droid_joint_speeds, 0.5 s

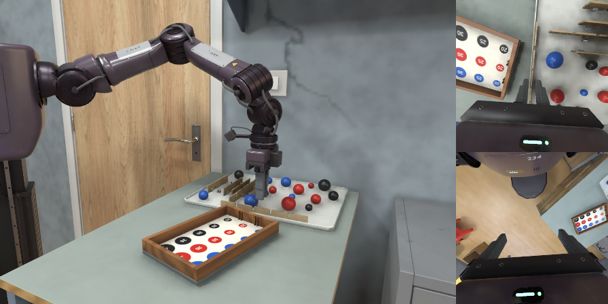R joints 158 11 -119 84 80 115 -42, 307 16 470, 0 0 -100, 0 100 0, 110. L joints -13 115 -18 81 -62 29 125, 364 634 66, 0 0 -100, -61 79 0, 14. Torso joints 736. Base. Camera 1013 221 336, -88 43 -21, 44 90 1

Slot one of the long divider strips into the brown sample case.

[0.00, 0.00, 0.00, 0.00, 0.00, 0.00, 0.00, 0.00, -0.03, -0.02, 0.01, -0.01, 0.02, -0.02, 0.00, 0.87, 0.000, 0.000, 0.000, 0.000]
